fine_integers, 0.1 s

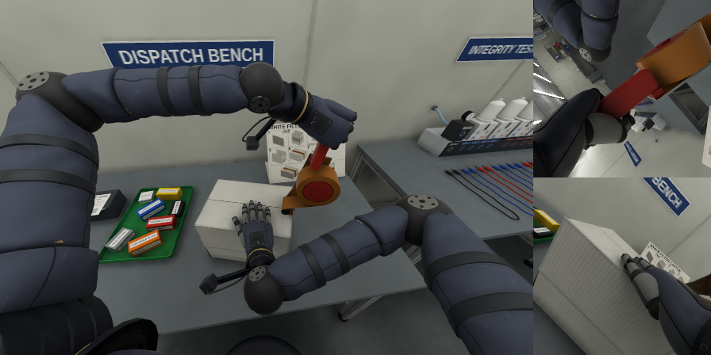R 378 141 925, 36 16 -92, 83 39 40, 30, tips 56 104 75, 26 143 97, 4 153 102, -19 144 98, -40 122 85. L 544 -29 1220, 89 -34 -31, 44 83 35, 0, tips 36 -62 103, 20 -35 73, 6 -34 71, -9 -30 67, -21 -29 64. Base. Head 16 42. Camera 129 23 1413, 72 21 -67, 28 -96 0
37755,14065,92492,15481,24227,4989,2952,5567,10385,7457,2597,14325,9703,408,15349,10201,-1879,14412,9758,-3990,12245,8475,54356,-2887,121966,6844,17587,45,0,3594,-6233,10336,1954,-3485,7279,583,-3385,7119,-912,-3018,6695,-2090,-2939,6448,0,0,0,2806,7302

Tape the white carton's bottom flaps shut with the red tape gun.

37705,13785,91400,15782,24554,4290,1444,5560,10418,7469,2349,13725,10362,706,14033,11475,-2103,13949,10214,-3993,12247,8470,54255,-1048,121768,6644,17569,-202,0,3461,-6527,10189,2046,-4454,5170,441,-4482,5514,-1158,-3923,4901,-2282,-4034,4643,0,0,0,2781,7301
